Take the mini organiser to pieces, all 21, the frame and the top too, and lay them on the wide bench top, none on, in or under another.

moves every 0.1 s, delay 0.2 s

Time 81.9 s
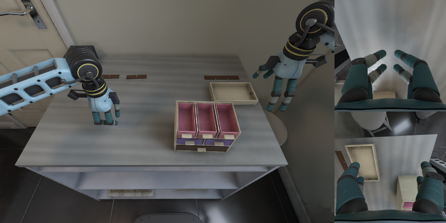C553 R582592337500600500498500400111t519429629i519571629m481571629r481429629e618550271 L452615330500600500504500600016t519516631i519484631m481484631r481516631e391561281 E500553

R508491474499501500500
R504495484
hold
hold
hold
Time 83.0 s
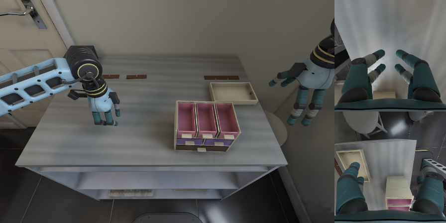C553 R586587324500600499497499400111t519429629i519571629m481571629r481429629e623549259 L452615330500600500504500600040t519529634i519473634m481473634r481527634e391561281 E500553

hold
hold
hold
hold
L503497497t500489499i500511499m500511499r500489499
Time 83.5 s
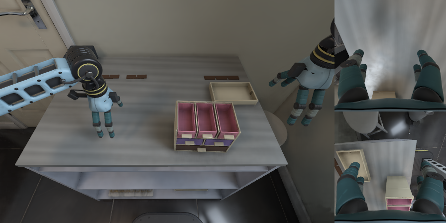C553 R586587324500600499497499400111t519429629i519571629m481571629r481429629e623549259 L452615330500600500504500600112t519565631i519435632m481435632r481566632e391561281 E500553

L508493495t500489500
L518486491t500489499
L527479488t500489499i500510499m500510499r500490499
L538472483t500488500i500512500m500512500r500488500
L546466479t500487500i500512500m500512500r500488500
L552462476t500487500i500512500m500512500r500488500
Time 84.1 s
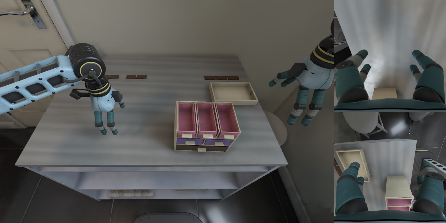C553 R586587324500600499497499400111t519429629i519571629m481571629r481429629e623549259 L458610327500600500504500600086t519550631i519448631m481448631r481552631e394560285 E500553

L555460474t500488500i500512500m500512500r500488500
L556459473t500488500i500512500m500512500r500488500e540477528
L556460473t500488500i500512500m500512500r500488500e542470526
Re499499501 L555461473499500500500t500488500i500512500m500512500r500488500e544462523
L555463474t500489500i500512500m500512500r500488500e546461519
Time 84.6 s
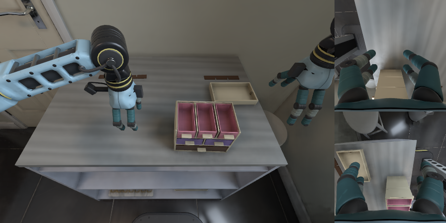C553 R586587324500600499497499400111t519429629i519571629m481571629r481429629e623549259 L475597320500600500504500600053t519533631i519463631m481464631r481537631e404556293 E500553

Re499507503 L555469476t500495500i500512500m500511500r500488500
L556476479t500496500i500505500m500505500r500495500
L554486483i500505500m500505500r500495500
L549495486t500496499i500505498m500505498r500495498
L539504490t499500500i500501500m500501500r500499500
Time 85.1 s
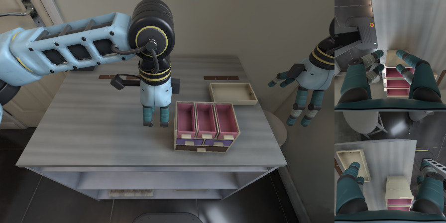C553 R586587324500600499497499400111t519429629i519571629m481571629r481429629e623549259 L499584310499600499504501600024t519520631i519479631m481479631r481521631e426541302 E500553

L528510494i500501500m500501500r500499500
L516514496t500501501
L507515498
L502511499
hold
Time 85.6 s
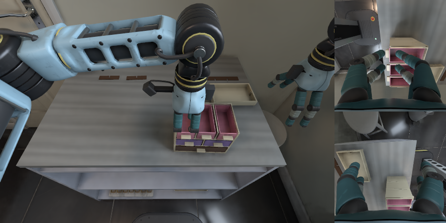C553 R582590324500600499497499400111t519429629i519571629m481571629r481429629e619551260 L508589307499600499504501600021t518519631i519481631m481481631r481519631e432544303 E500553

hold
L499501499
hold
hold
L504499499
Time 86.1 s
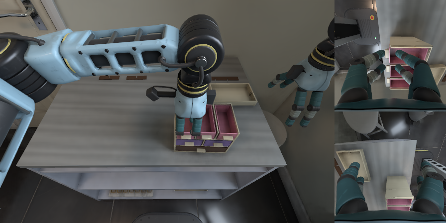C553 R582590324500600499497499400111t519429629i519571629m481571629r481429629e619551260 L509591307500600499504501600021t519518631i519482631m481481631r481519631e432545303 E500553

L510499498
L521499498
L531499498
L543498497
L551498497
L556497496
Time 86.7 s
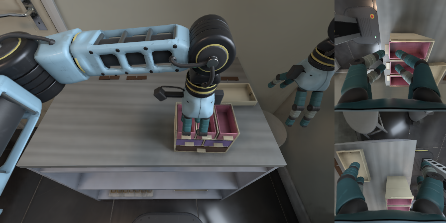C553 R582590324500600499497499400111t519429629i519571629m481571629r481429629e619551260 L514591307499600499504501600021t519518631i519482631m481481631r481519631e438544304 E500553

L557497496
L553498496
L546499496
L536503497
L526507498
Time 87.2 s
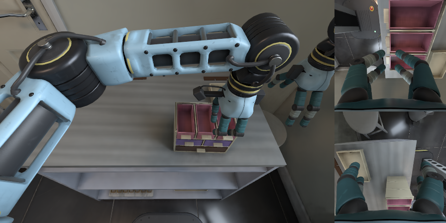C553 R582590324500600499497499400111t519429629i519571629m481571629r481429629e619551260 L534590306499600498504502600021t519518631i519482631m481481631r481519631e458543300 E500553

L516511499
L508513499
L503510499
L500506499
hold
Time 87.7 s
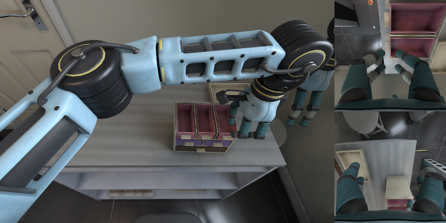C553 R582590324500600499497499400111t519429629i519571629m481571629r481429629e619551260 L545593306499600499504501600021t519518631i519482631m481481631r481519631e469544296 E500553

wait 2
L499500499
L499502499
L499504499
L499506499
L498507499501499500500
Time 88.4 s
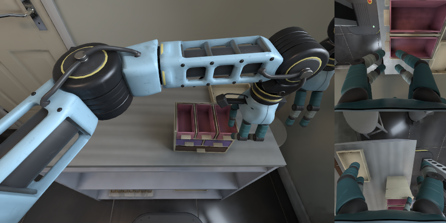C553 R582590324500600499497499400111t519429629i519571629m481571629r481429629e619551260 L545595306500600499504501600021t519518631i519482631m481481631r481519631e469544296 E500553

L498508499
L498508499
L499507499
hold
hold
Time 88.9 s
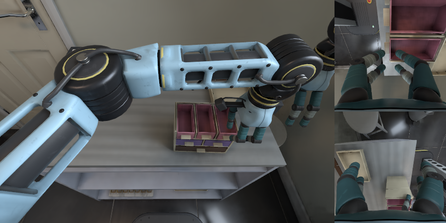C553 R582590324500600499497499400111t519429629i519571629m481571629r481429629e619551260 L545598306500600500503500600021t519518631i519482631m481481631r481519631e469546296 E500553

hold
hold
Lt500494500i500505500m500505500r500495500
hold
Lt500494499
Lt500494499i500505500m500505500r500495500
